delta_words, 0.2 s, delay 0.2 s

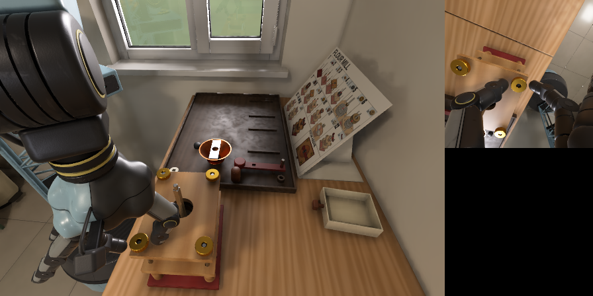R -150 340 164, 0 100 -1, -98 0 -21, 38, tips 0 -32 176, 30 125 157, 0 29 178, -30 124 157. Camera 1364, -2 66 75, 100 3 0

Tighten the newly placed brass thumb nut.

R away 1 ccw 47 open 1t500500500i500500500m500501500r500500500
